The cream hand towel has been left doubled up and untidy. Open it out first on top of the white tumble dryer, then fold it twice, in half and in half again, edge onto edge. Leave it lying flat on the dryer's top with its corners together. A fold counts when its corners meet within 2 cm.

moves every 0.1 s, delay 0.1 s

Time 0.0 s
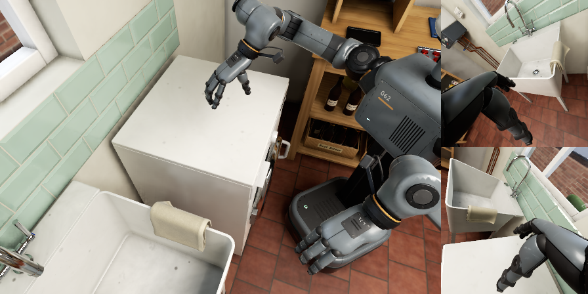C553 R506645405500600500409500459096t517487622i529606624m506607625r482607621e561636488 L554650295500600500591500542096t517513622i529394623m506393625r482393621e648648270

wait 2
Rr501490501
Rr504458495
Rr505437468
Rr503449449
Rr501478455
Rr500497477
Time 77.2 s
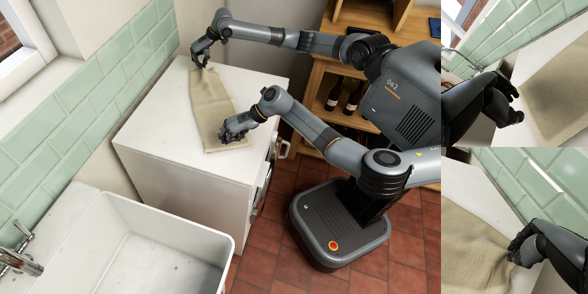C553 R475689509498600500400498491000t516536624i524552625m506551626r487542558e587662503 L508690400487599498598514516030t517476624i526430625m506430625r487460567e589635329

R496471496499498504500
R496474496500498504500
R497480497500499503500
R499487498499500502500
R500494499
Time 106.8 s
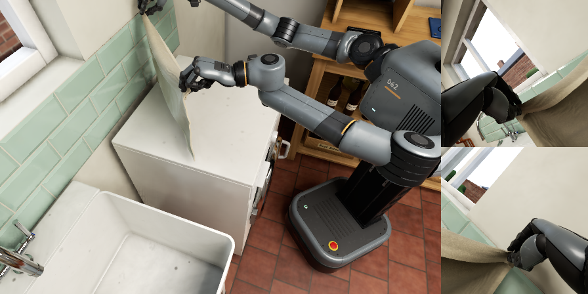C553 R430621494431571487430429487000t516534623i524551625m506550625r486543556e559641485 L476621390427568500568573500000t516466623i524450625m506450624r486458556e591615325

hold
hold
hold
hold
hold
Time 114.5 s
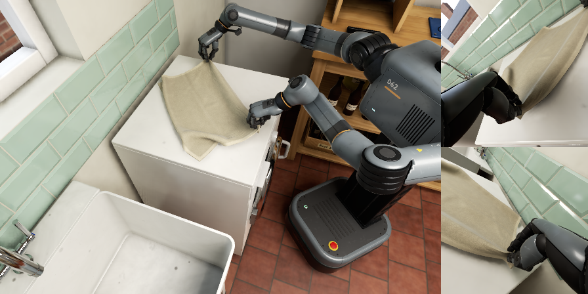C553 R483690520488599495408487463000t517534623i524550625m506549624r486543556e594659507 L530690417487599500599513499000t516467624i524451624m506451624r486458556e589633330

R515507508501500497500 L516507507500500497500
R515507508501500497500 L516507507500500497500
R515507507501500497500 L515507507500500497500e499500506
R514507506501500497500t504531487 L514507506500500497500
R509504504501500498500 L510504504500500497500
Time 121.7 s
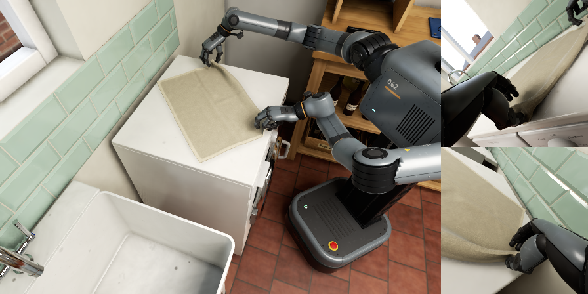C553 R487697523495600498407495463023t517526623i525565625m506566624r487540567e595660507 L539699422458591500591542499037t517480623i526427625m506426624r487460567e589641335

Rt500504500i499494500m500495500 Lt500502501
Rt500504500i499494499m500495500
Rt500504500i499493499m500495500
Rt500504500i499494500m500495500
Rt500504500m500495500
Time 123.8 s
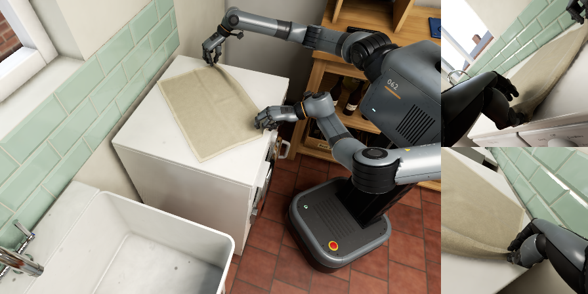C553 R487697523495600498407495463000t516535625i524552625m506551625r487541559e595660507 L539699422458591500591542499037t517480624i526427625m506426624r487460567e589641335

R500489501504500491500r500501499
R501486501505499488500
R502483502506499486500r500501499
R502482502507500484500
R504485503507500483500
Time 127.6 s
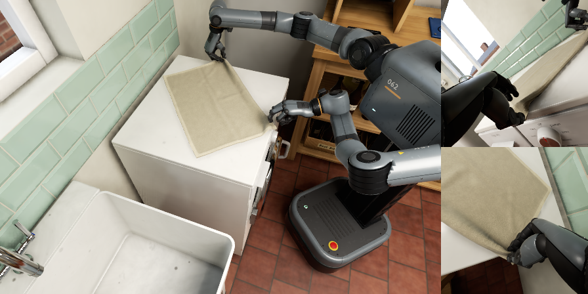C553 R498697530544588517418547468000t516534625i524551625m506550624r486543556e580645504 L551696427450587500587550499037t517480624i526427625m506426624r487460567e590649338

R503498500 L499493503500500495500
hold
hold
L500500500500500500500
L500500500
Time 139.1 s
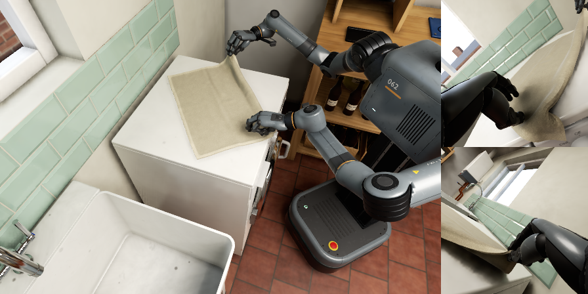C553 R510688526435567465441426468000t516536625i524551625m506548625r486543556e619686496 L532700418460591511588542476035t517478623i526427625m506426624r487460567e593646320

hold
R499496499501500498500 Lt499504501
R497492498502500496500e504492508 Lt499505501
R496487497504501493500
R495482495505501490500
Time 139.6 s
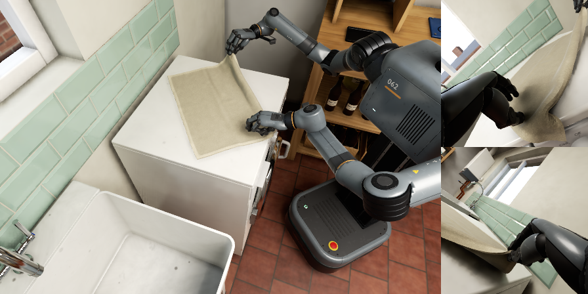C553 R509685525439572467437430467000t516536625i524551625m506548625r486543556e621683499 L532700418460591511588542476036t517479624i526427625m506426624r487460567e593646320

R493477493506502488500 Lt499505500
R490474492508502487500 Lt499506500
R488475491508502486500
R486477489507502486500
R485479488507502486500i499484493
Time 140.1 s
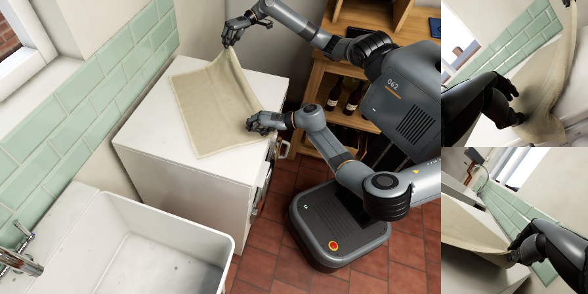C553 R504674522456587478422451462000t516535625i524551625m506548625r486543556e620672506 L532699418460591511588542476037t517480624i526427625m506426624r487460567e593646320

R484481487507502486500
R484482488507502487500
R486485489506501489500
R489489492504501492500
R493492495503500495500
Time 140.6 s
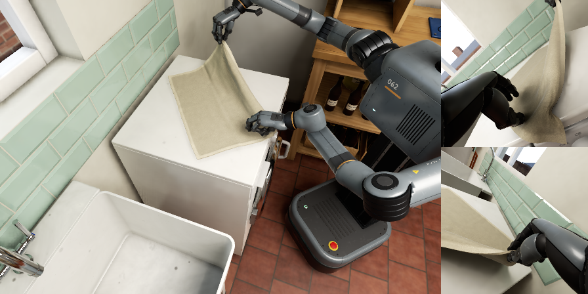C553 R496664515479597490412477460000t516535625i524550625m506547625r486543556e609654513 L532699418460591511588542476037t517480624i526427625m506426624r487460567e593646320

R497495497502500497500
Lt500505500
R500500500
hold
hold
hold
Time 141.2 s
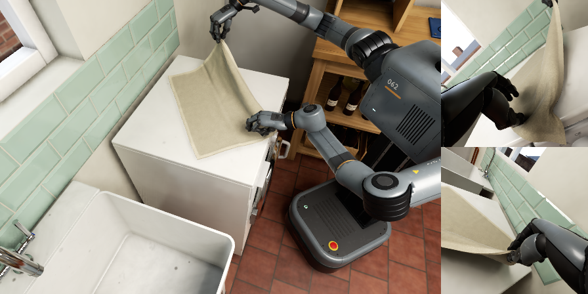C553 R496663515481598492411480459000t516535625i524550625m506547625r486543556e607652513 L531699418460591511588542476037t517480623i526427625m506426624r487460567e593646320

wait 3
L501500499500501501500t500506501i500498500m500499500
L503494498501502503500t500512500i501493500m500494500e501496494
Re502497501 L507488497502503504500t500514500i501492500m500493500e502494491
L514484497503504507500e504497487
L521483498503505511500t499500500e506501485
L529490500505506513500t500495500m500499500e508510486
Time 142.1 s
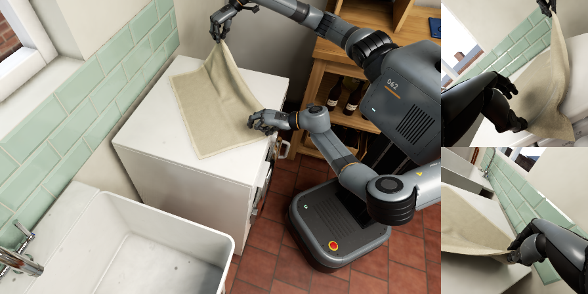C553 R496663515481598492411480459000t516535625i524550625m506547625r486543556e607651514 L535695417454588515583548474057t517493624i527419625m506419624r487460567e594644316

L535499503506506514500e509517489
L538504504506506515500e509521492
L536507504506506516500e509522495
L527515502506504515500e508523500
L518523501506502513500e507523505
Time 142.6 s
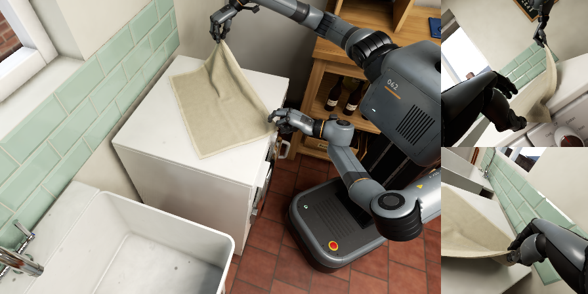C553 R496663514481598492411480459000t516535625i524550625m506547625r486543556e607651514 L552693418435570529564571471053t517489624i527419625m506419624r487460567e599653311

L510523500505501510500
L505517500503501506500
L502509500502501503500
L501503500
hold
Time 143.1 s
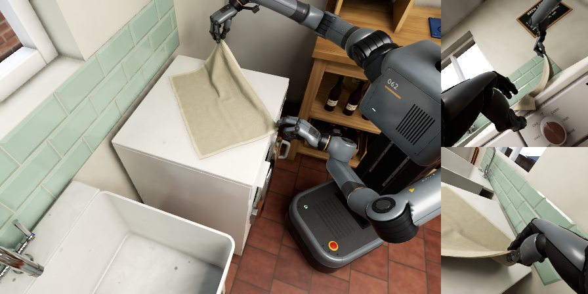C553 R496663514481598492411480459000t516535625i524550625m506547625r486543556e607651514 L557702419425556536550583476053t517488624i527419625m506419624r487460567e602662313

hold
L497504505
L493508511
L491508513
L489506512e496503514
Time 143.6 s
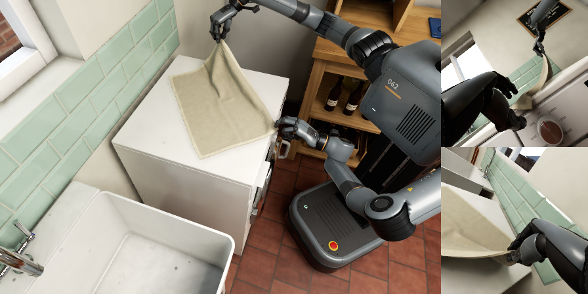C553 R496663514481598492411480459000t516535625i524550625m506547625r486543556e608651514 L556704421425556536550583476053t517488624i527419625m506419624r487460567e601664316

L488503510e495500512
L487500508e496499509
L488497507
L491496506
L496493504
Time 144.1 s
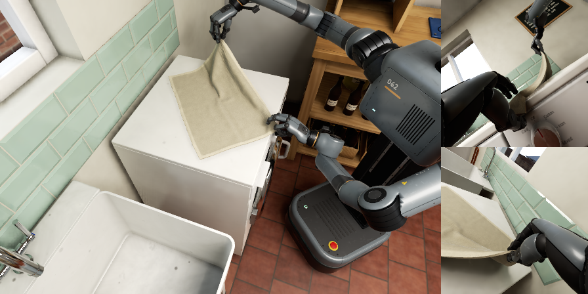C553 R496663514481598492411480459000t516535625i524550625m506547625r486543556e607651514 L549705426425556536550583476053t517488624i527419625m506419624r487460567e599664321

L498489502
L500488500
L501489500
L500489501e497494499
L500490501e497493500
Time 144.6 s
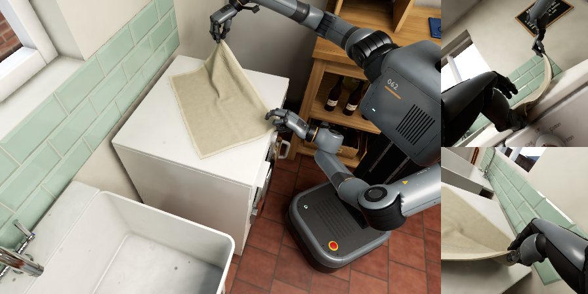C553 R496663514481598492411480459000t516535625i524550625m506547625r486543556e607651514 L548700428425556536550583476053t517488624i527419625m506419624r487460567e599663321

L500493500
hold
hold
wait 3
L501501500t500496500i500504500m500504500
Lt500495500i500505500m500505500
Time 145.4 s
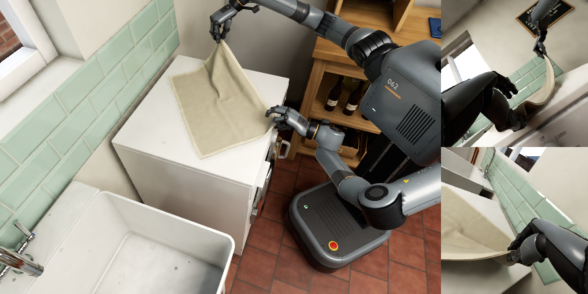C553 R496663515481598492411480459000t516535625i524550625m506547625r486543556e607651514 L548697428425556536550583476053t517488624i527419625m506419624r487460567e598661321

L501501500t500495500i500505500m500505500
L501501499t500496500i500505500m500505500
L500501499t500496500i500505500m500505500
L500501500t500496500i500505500m500505500
L501501500t500496500i499505500m500505500
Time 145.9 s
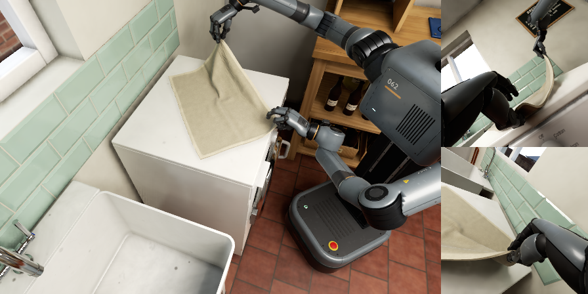C553 R496663515481598492411480459000t516535625i524550625m506547625r486543556e607651514 L548698428425556536550583476039t517482624i526426625m506426624r487460567e598661321

L501502500t500496500i499505500m500505500
Lt500496500i499506500m500505500
L500501499t500496500i499506500m500505500
L501501499t500495500i499506500m500505500
Lt500495500i499506500m500505500
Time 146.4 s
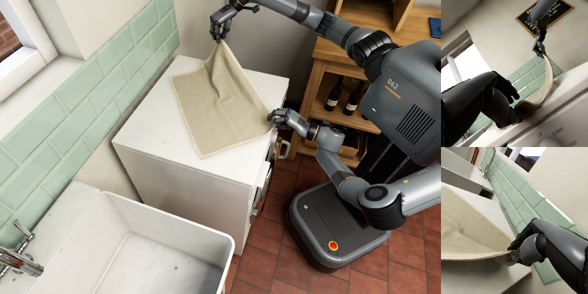C553 R496663515481598492411480459000t516535625i524550625m506547625r486543556e607651514 L548699428425556536550583476025t517476624i525435625m506434624r487460567e598662321

L501501500t500495500i499506500m500505500
Lt500495500i499506500m500505500
L500501500t500495500i499506500m500505500
L500501500t500495500i499507500m500505500
L501501500t500495500i499507499m500505500
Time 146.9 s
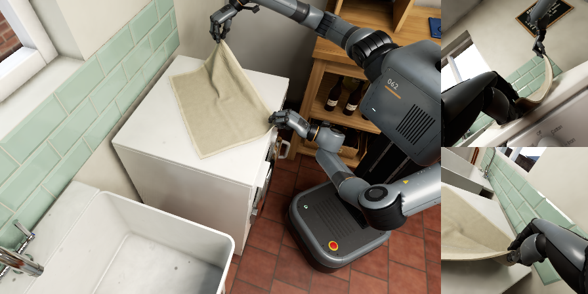C553 R496663514481598492411480459000t516535625i524550625m506547625r486543556e607651514 L549699428425556536550583476009t517469624i524444625m506442625r487460567e598662321

L501501499t500495500i499507498m500505500
Lt500495500m500505500
Lt500493500m500505500
L500500500t500492499m500505500
Lt501486496i499507498m500506497r500500499
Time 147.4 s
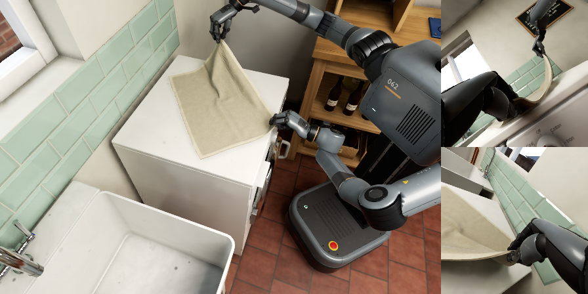C553 R496663514481598492411480459000t516535625i524550625m506547625r486543556e607651514 L549700427425556536550583476000t516465625i524449625m506449626r487460567e599662321

Lt503474490i499514495m500512493r500500497
Lt505465484i498519492m500516490
Lt505466484r500500497
Lr500500497
Lr500500497
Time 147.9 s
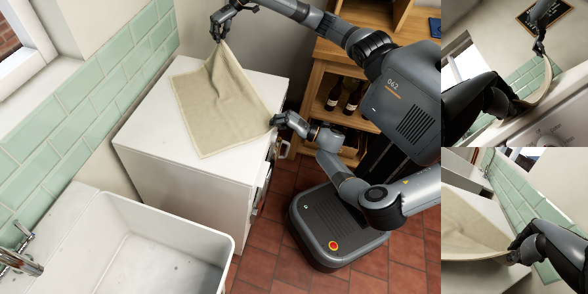C553 R496663514481598492411480459000t516535625i524550625m506547625r486543556e607651514 L549700427425556536550583476000t516463625i524450625m506451625r487460563e599662321

Lr500500497
R501501501499500501500 Lr500500497
R505506503498500503500 L501499499
R509512507497501506500 L501497497499500499500r500499498
R514519512496501509500 L502495495
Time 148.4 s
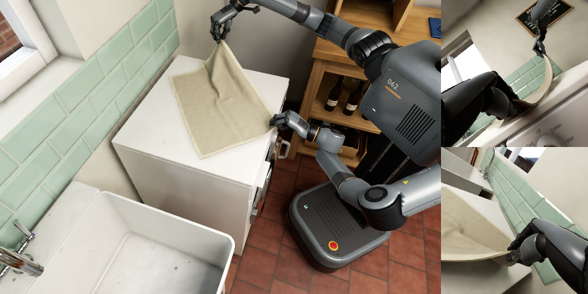C553 R496664515479597490411477460000t516535625i524550625m506547625r486543556e609653513 L549700427425556536550583476000t516463625i524450625m506451625r487460559e599662321

R518524515495501511500 L503495494499500499500r500499499
R521529517494502513500 L503494494r500499499
R521530516494502513500 L503495494500500499500r500499499
R519529515495501512500i499484493 L503497494r500499499
R516527512496501510500 L504499495499499499500
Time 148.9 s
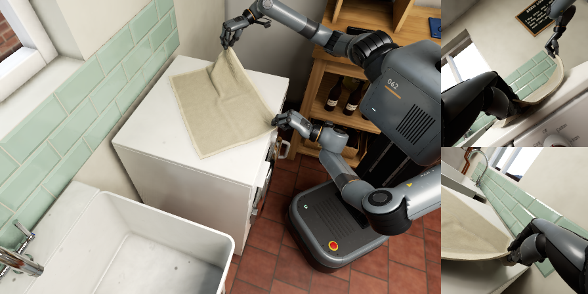C553 R505677523459590482417455466000t516535625i524550625m506548625r486543556e622670507 L550697424426558535552582475000t516463625i524450625m506451625r487458557e599660317

R513527510496501509500 L504501495e499497497
R513527509496501509500 L504503496
R513527509496501508500 L504503496
R512525508497500507500 L504503497
R509520506498500506500 L503503497
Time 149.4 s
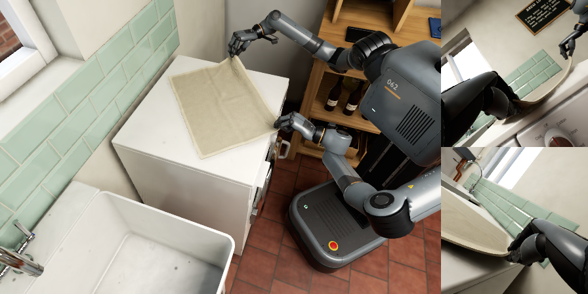C553 R513692529443579477426439471000t516535625i524551625m506548625r486543556e628683498 L552698422427559534553581475000t516463625i524450625m506451625r486457556e599660315

R506514505498500504500 L502502498
R503507502499500502500
hold
R500499500 L501500499
Re502497502
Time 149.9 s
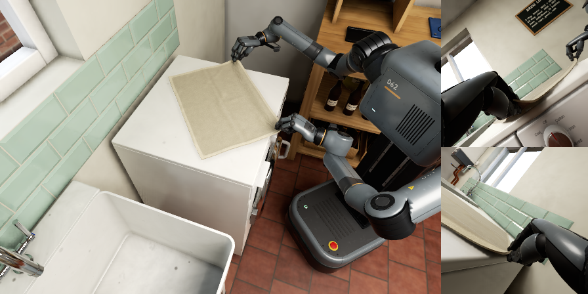C553 R515699531438574475431433473000t516535625i524551625m506548625r486543556e627687494 L553699421427559534553581475000t516463625i524450625m506451625r486457556e600660314

hold
hold
L500500500
R500499500 L500499500
R500495500500500499500 L500495499501500497500
R499490500501500498500 L499490499502500495500
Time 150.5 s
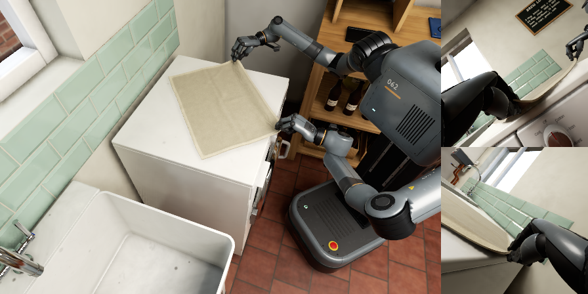C553 R515698531438575475431433473000t516535625i524551625m506548625r486543556e628686495 L553699421427559534553581475000t516463625i524450625m506451625r486457556e600660314

R499483499502501496500 L498483499503500492500
R499478499503501494500 L498478499504500489500e499486490
R499473500503501493500 L498473498506500486500e499483488
R498471500503501493500 L497470498506500484500e499481488
R497469500503501492500 L497469498506500484500
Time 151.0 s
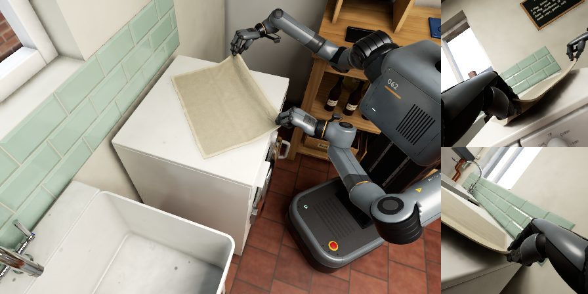C553 R515687531446581479424442471000t516535625i524551625m506548625r486543556e630678501 L553688421440570540569570481000t516463625i524450625m506451625r486457556e600653308

R497469499503500492500 L497470498506500484500
R497470499503500492500 L496472498506500484500e500480490
R496472499503500492500 L495473498506500484500
R494474499504500492500 L493476497506500484500
R492477498504500492500 L491480496505500484500
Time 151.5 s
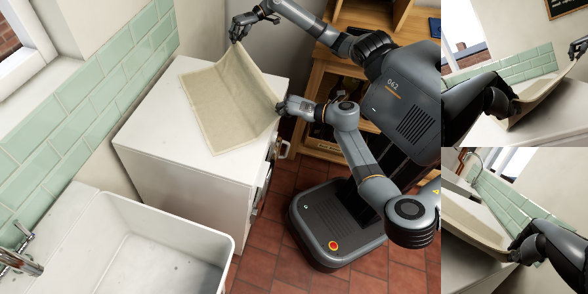C553 R513673530458589484417455469000t516535625i524550625m506547625r486543556e627668508 L551674420461579548586550487000t516463624i524450625m506451625r486457556e600644304

R488481496503501492500 L488484495505500484500
R483487494503500492500e483475510 L485489493506500484500e502482494
R478492493504500492500 L481495492506500484500e501483496
R475496491504500491500 L478499491506499484500
R476498491503500492500 L478501491505499485500
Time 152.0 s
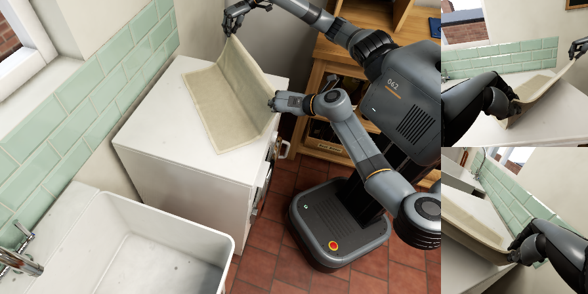C553 R504664527474596490410472466000t516535625i524550625m506547625r486543556e616653514 L544666418489581557598520491000t516463624i524450625m506451625r486457556e601634301

R479499492502500493500 L480502492504500487500
R485499494502500495500 L486500494503500491500
R490499496502500497500 L491500495502500494500
L495500497501500497500
R499499500
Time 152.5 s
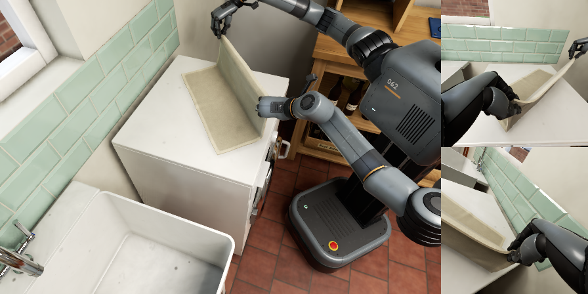C553 R496664524484599494408483465000t516535625i524550625m506547625r486543556e607647514 L537667415503578563600503492000t516463624i524450625m506451625r486457556e600630301

hold
hold
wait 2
L500501499500500499500
R495502498501500499500 L495503497501500497500
R488505495501500497500 L489505495502500495500
